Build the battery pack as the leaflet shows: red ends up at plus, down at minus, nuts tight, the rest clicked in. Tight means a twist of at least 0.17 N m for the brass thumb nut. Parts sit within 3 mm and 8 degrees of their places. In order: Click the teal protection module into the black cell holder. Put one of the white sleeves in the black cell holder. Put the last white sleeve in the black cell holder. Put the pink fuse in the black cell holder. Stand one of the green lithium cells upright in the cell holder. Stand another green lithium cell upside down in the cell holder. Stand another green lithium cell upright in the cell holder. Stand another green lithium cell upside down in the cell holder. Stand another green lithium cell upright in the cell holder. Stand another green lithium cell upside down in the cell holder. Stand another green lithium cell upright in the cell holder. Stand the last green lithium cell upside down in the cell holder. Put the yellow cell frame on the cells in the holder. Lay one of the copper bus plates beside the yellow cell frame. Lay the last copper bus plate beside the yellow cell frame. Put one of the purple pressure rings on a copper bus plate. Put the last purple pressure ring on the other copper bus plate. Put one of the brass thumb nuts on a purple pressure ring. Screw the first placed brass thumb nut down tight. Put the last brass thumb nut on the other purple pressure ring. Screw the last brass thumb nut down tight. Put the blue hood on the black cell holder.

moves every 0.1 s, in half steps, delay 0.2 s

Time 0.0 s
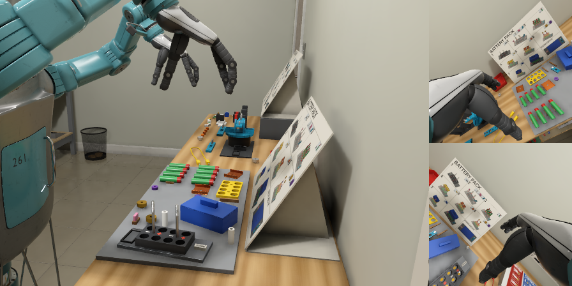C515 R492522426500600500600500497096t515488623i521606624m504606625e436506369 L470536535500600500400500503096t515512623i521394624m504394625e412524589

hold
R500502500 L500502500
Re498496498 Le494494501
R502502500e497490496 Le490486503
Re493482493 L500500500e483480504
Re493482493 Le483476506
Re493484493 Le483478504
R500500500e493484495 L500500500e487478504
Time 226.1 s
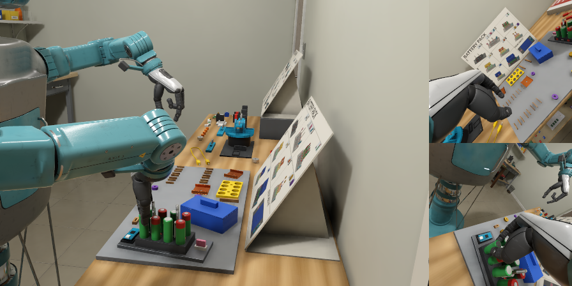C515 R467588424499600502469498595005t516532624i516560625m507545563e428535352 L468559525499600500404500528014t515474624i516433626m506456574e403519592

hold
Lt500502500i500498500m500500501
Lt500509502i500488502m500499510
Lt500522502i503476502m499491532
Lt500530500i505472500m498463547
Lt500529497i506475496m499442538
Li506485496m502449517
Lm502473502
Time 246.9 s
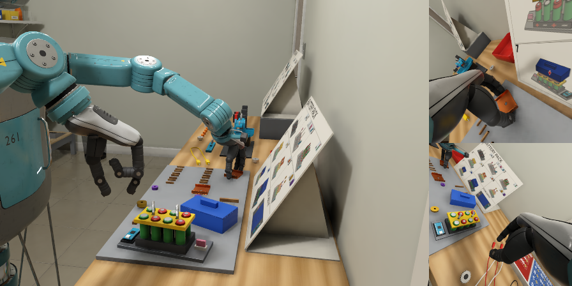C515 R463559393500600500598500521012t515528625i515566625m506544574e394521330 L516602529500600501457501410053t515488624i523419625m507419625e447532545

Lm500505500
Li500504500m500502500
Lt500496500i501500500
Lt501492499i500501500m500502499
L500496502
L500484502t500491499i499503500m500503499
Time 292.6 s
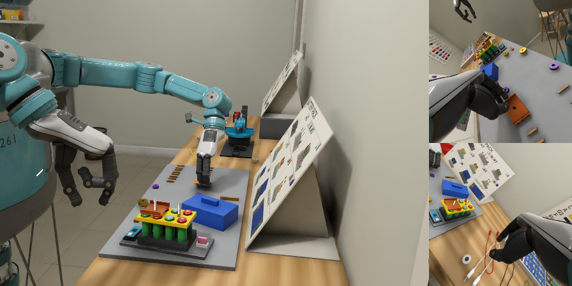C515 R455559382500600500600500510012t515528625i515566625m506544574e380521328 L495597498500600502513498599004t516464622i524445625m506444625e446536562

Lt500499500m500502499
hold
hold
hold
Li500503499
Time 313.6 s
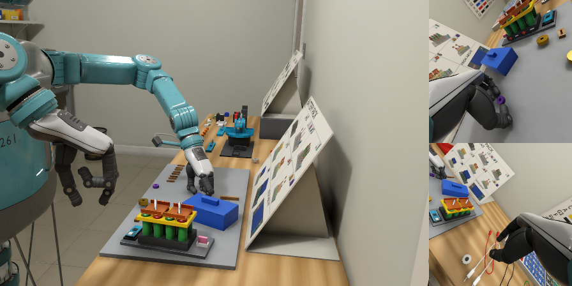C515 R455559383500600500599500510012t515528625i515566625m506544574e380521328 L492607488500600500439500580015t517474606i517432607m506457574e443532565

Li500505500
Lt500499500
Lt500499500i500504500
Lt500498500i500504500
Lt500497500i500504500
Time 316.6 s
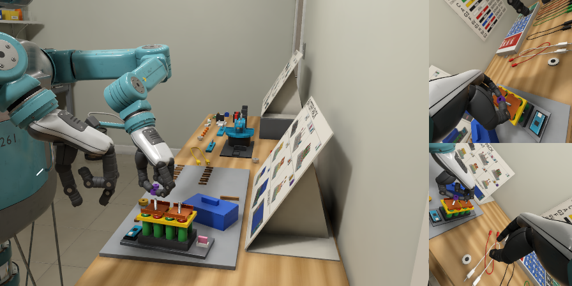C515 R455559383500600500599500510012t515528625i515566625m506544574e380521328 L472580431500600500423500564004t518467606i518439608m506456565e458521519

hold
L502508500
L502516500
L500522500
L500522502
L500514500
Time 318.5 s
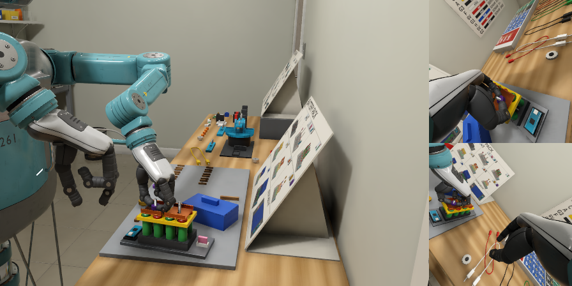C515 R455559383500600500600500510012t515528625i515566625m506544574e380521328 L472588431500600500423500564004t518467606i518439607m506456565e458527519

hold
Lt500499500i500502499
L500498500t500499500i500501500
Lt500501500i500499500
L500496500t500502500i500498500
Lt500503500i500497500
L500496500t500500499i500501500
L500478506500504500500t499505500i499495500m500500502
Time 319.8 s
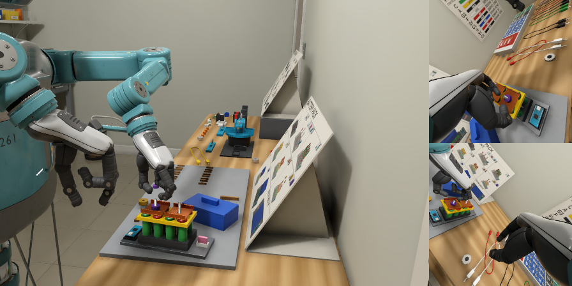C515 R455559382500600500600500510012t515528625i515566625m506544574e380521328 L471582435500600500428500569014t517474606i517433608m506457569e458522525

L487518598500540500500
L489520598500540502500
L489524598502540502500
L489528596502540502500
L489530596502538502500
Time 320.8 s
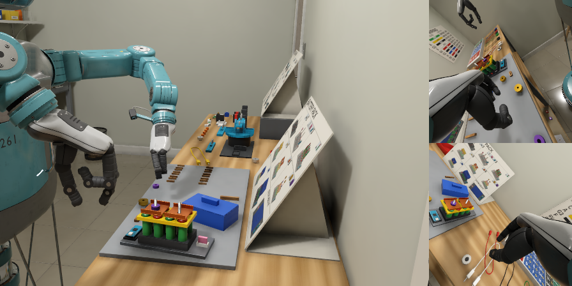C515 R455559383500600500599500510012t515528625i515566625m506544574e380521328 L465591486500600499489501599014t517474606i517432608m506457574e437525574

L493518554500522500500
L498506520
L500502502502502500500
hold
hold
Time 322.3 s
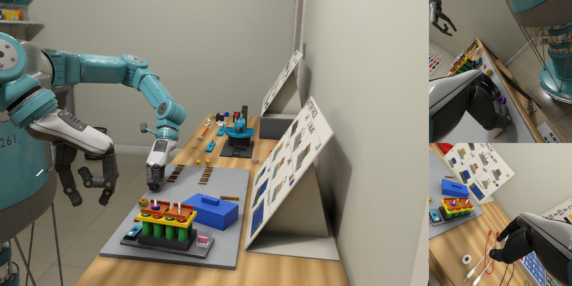C515 R455559383500600500600500510012t515528625i515566625m506544574e380521328 L461607502499600500514500599014t517474606i517432608m506457574e430533580

hold
Li500499501
Lt501495500i501504501
hold
L500502502500500500500
Lt500498500i500505500
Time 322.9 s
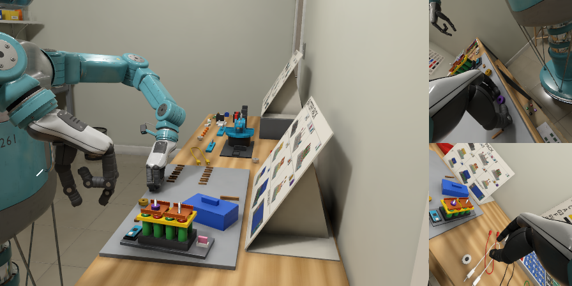C515 R455559382500600500600500510012t515528625i515566625m506544574e380521328 L461607501500600500514500599013t517473606i518433607m506457574e430533579

Li500505500
Lt500498500i500505500
Lt500497500i500505500
Lt500501500i500501500
Lt500499499i500502499m500500499
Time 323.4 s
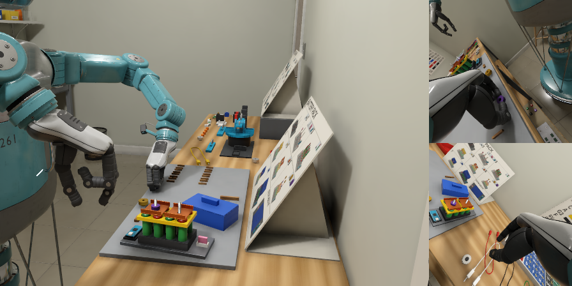C515 R455559382500600500600500510012t515528625i515566625m506544574e380521328 L461607501500600500514500599006t517469606i518438608m506457574e430533579

Li501503498m500500497
L500496502t501496499i501504499
L500484502m500500497
L504470488500494500500t500497499m500500497
L512458464500486500500m500500497
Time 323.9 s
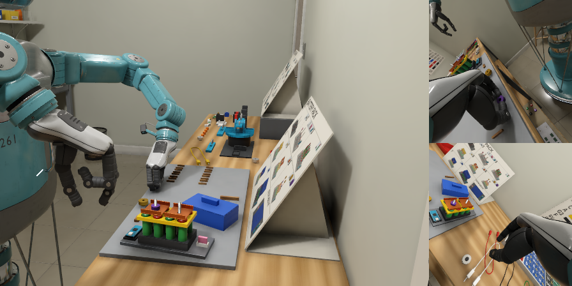C515 R455559382500600500600500510012t515528625i515566625m506544574e380521328 L461607502500600500514500599005t517468606i518440607m506457572e430533580

L521454436500476500500i500504498m500500497
L527454416500470500500m500500497
L529458406500464500500
L529460404500462500500e555468439
L529462404500462500500m500499498e555466429
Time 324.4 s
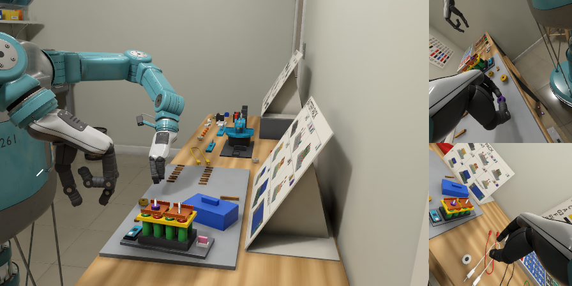C515 R455559383500600500600500510012t515528625i515566625m506544574e380521328 L465597490500600500498500600004t518468606i518440608m506457567e435529575

L529466404500462500500
L529468404498462498500
L531468404498462498500
L531470404498462500500
L531472404500462500500e533486400
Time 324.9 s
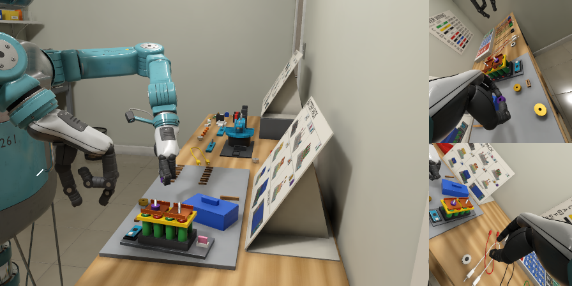C515 R455559382500600500600500510012t515528625i515566625m506544574e380521328 L472587465500600501465499594005t518468606i518440608m506456564e449522556

L531474404500462498500e525482400
L529476404500462498500
L527484408500464500500
L527496416500466500500
L521502438500474498500
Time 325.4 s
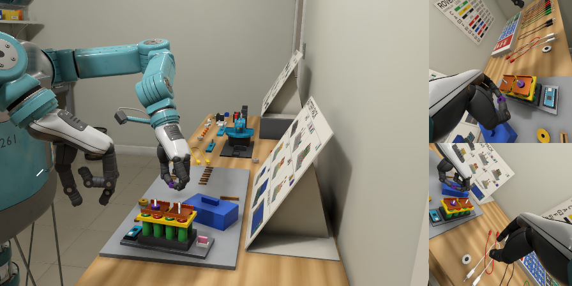C515 R455559383500600500600500510012t515528625i515566625m506544574e380521328 L480580440500600501436499577005t518468606i518440608m506456564e457518530

L510502470
hold
L500502502498500500500
hold
hold
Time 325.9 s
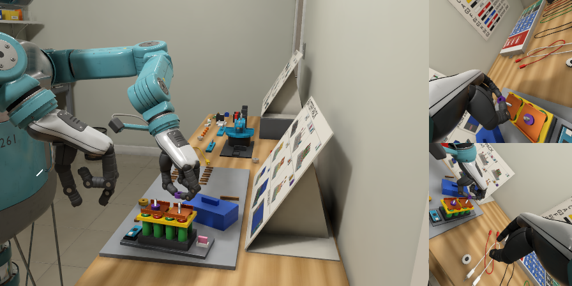C515 R455559383500600500600500510012t515528625i515566625m506544574e380521328 L484579427500600501424500565005t518468606i518440608m506456564e458519515

hold
hold
L500508502
L500516502500500502500
L500520500
L500520500
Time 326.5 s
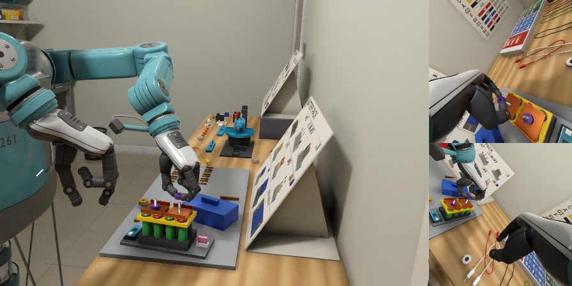C515 R455559382500600500600500510012t515528625i515566625m506544574e380521328 L484581427500600500424500565005t518468606i518440608m506456564e458519515

L500512500
hold
hold
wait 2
L500512500e500500498
L500522500e500504498
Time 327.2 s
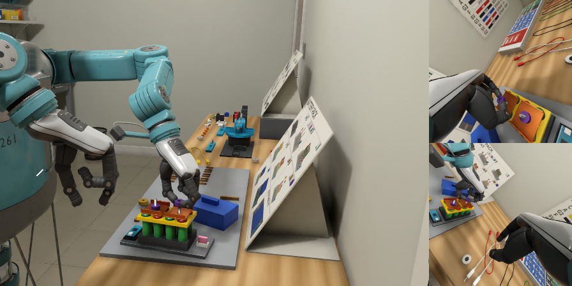C515 R455559382500600500600500510012t515528625i515566625m506544574e380521328 L484584427499600500424499565005t518468606i518440608m506456564e458522515

L500522500
L500514500
L500508500
hold
hold
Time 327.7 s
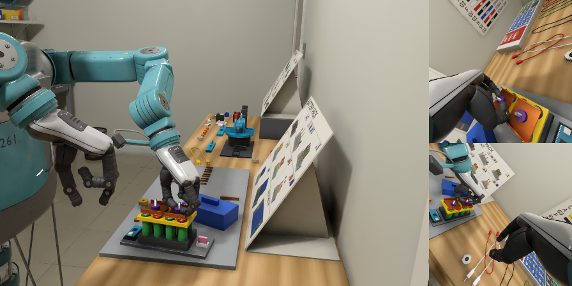C515 R455559383500600500600500510012t515528625i515566625m506544574e380521328 L484588427499600500424499565005t518468606i518440608m506456564e458523515

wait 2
Rt500499500i500502501
Rt499490501i500512502m499501509
Rt499477501i504525501m498513533
Rt500468499i507532498m498541547
Rt501471497i505524497m499554538
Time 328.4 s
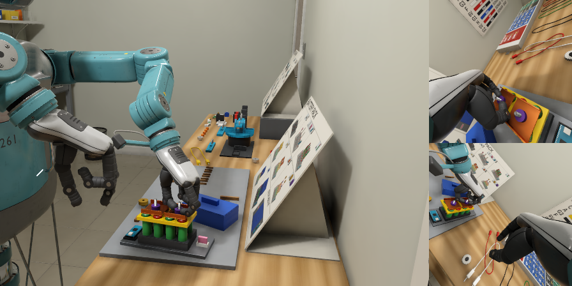C515 R455559383500600500600500510016t515525625i515570627m506544577e380521328 L484588427499600500424499565005t518468606i518440608m506456564e458523515

Rt501481497i505515497m502547517
Rm503526502
Rm502512499
Ri501501500
Rm500502500
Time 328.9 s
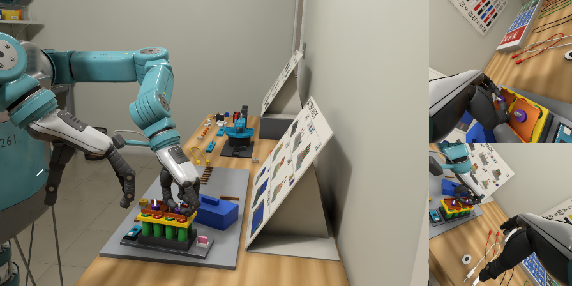C515 R455559383500600500600500510096t515489623i523605624m506601626e380521328 L484588427499600500424499565005t518468606i518440608m506456564e458523515

hold
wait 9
R502504510500496500500 L500498500t500498499i500503498
R504508522500492500500 Lt500499500i500501500
R508514536500488500500 L500496500t500501500i500499500
R509518546500486500500 Lt500502500i500499500
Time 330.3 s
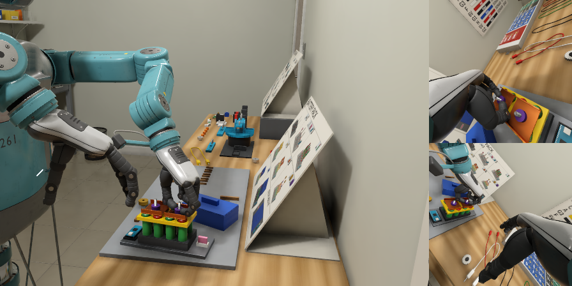C515 R455559383500600500599500511096t516488623i524606624m507606625e380521328 L484588427499600500424499565005t518468606i518440608m506456564e458523515

R509522554500482500500 Lt500502500i500498500
R511524558500480500500 L500496502t500503500i500497500
R511524560500478500500 L500480508498498500500t500503500
R511524562500478500500 L498462520t500502500i500497500m500501504
R511524562500480500500e548502519 L493454548500494500500m500500506
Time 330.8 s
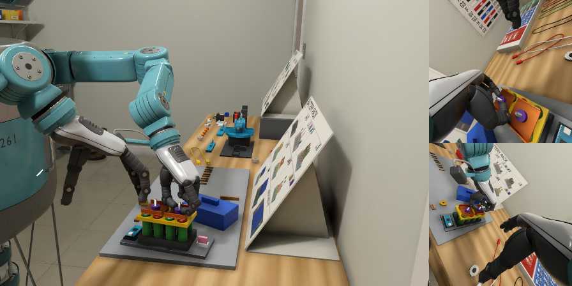C515 R457564395500600500597500525096t516488623i524606624m507606625e390522330 L484587427499600500424499565009t518470607i518437608m506456564e458523515

R511524560500480500500e548500523 L491454578502492500500m500500506
R511524560500480498500 L489458596502490500500m500500506
R511524562502478500500 L487462602500490500500
R511526562502478500500 L487464602500490500500e477474594
R511526560500480500500 L487466602502490502500m500500501e469470596
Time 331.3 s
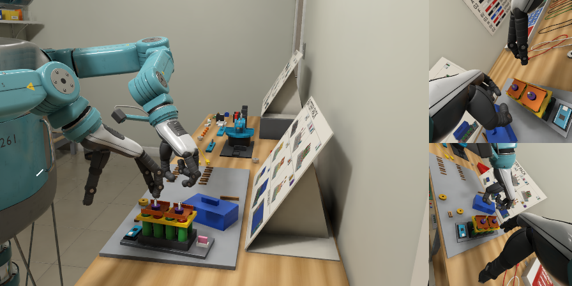C515 R460571411500600500590500543096t516488623i524606624m507606625e403523336 L483576442500600499420500560012t518472607i518434608m506456571e457516529

R511526560500480500500 L487468602502490502500
R511526560500480500500t500508501i500494501m500497500 L487470604502490502500
R511526560500480498500t500513501i500488501m500491500 L487470604502488500500
R511528558500480498500t500516501i500485501m500488500 L487470604502488500500
R511528558502480500500t499513500i500488500m500488500e537510541 L487472604502490502500
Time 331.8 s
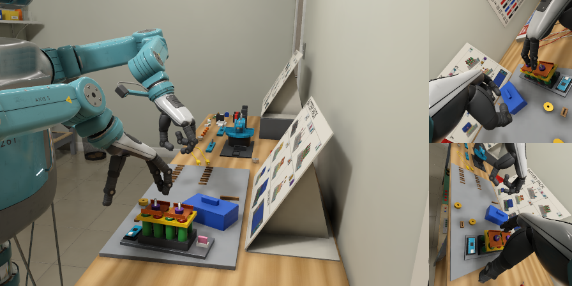C515 R463578427499600500581500559096t516490623i524604625m507606625e415526345 L479568469500600499415500553012t518472607i518434608m506456574e448511554

R511530558500480500500t499513500i500488500m500488500 L489474604500490502500
R511530558500480500500t500513500i500489500m500488500 L489476604500490500500
R511532556500480500500t500514500i500488500m500488500 L487480604502490500500e419510571
R509534548502484500500t500511500i500488500m500488500 L487488602502490500500
R507534538502488498500t500502500i500495500m500488500 L487496594502490502500
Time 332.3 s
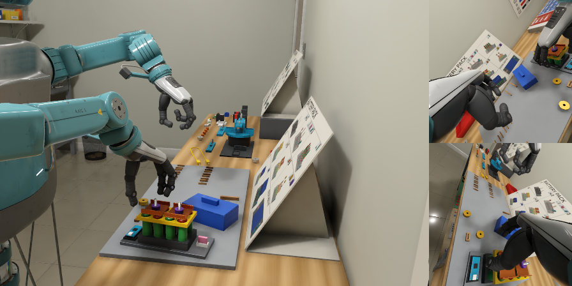C515 R466585443500600500569500573058t515512624i524583625m506587625e425530357 L476560496500600499410501544012t518472607i518434608m506456574e431513577

R504520522500492498500t500502500i500496500m500495500 L491500560
Rt500502500i500498500m500496500 L498500522
R500500500i500497500m500500499
Rt500501500i500499500m500498500
R500500500t500502500i500498500
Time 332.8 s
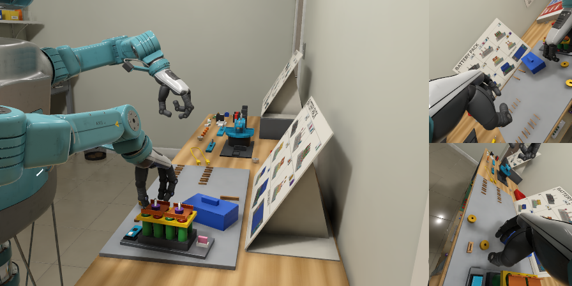C515 R468591451500600500561500579037t515520624i524572626m506573625e430533363 L473559514500600500408500539012t518472607i518434608m506456574e416517588

Rt501506499i500497499m500497500
Rt500501500i500501500m500499500
Rt500499500i500502500
hold
hold
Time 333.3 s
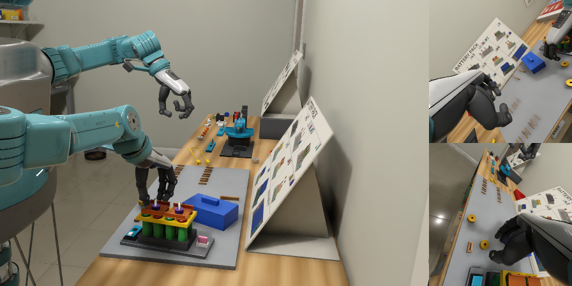C515 R468591451500600500561500579030t515525624i524570625m506570625e430534363 L473559514500600500408499539012t518472607i518434608m506456574e416517588

R494522510
R490542520
R492546520
R496536512
R498528504
R498520500
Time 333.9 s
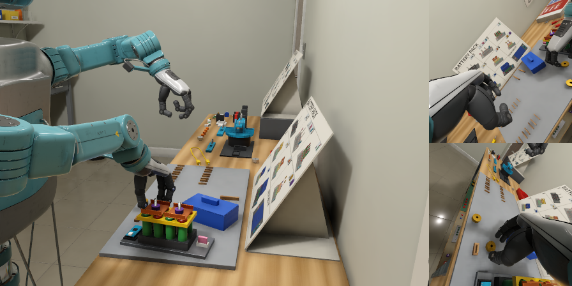C515 R467598454500600500561500579032t515523624i524571625m506570625e431538366 L473559514500600500408499539012t518472607i518434608m506456574e416517588

hold
hold
hold
Rt500505500i500495500m500496500
hold
Ri500495500m500495500
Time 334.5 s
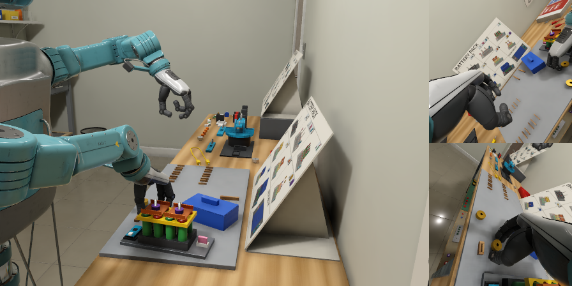C515 R466602454500600500561500579032t515523624i524571625m506570625e430541366 L473559514500600500408499539012t518472607i518434608m506456574e416517588

Rt500504500i500495500m500495500
Rt500504500i500495500m500495500
Rt500504500i500495500m500495500
Rt499500500i500499500m500499500
Rt500505499i500498499m500499499
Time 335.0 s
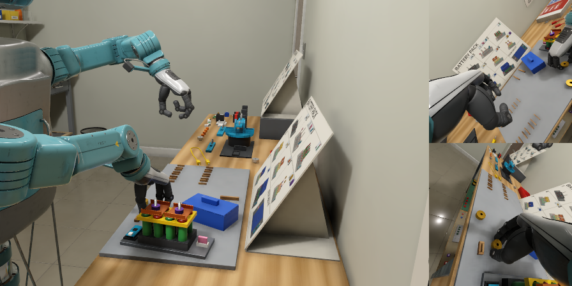C515 R466602454500600500561500579019t515529624i524564626m506563625e430541366 L473559514500600500408499539012t518472607i518434608m506456574e416517588

Rt501510497i499495498m500497498
Rt502514496i499494498m500495498
R500494500i499494498
R500484500i499493498m499494498e504484500
R502466498t501512497i499492498
